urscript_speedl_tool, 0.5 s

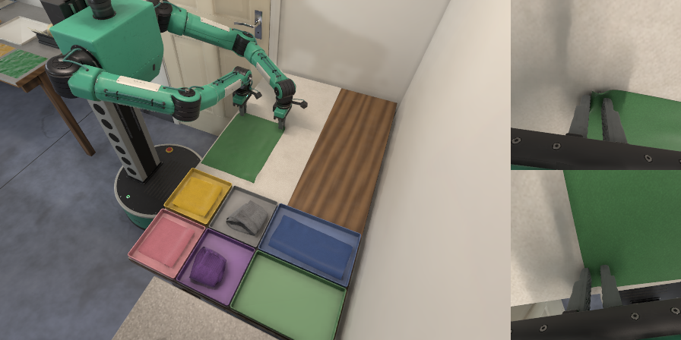R -60 999 1142, 0 100 0, -42 0 -91, 14. L 126 999 1051, 0 100 0, -42 0 -91, 16. Base. Camera 1013, 0 79 61, 100 0 0

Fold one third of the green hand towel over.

speedl(in_tool([0.000, 0.014, 0.000, 0.00, 0.00, 0.00]), a=5) # right
rq_move(248) # right
speedl(in_tool([-0.001, 0.015, 0.000, 0.00, 0.00, 0.00]), a=5) # left
rq_move(247) # left
set_base([0.000, 0.000, 0.000])
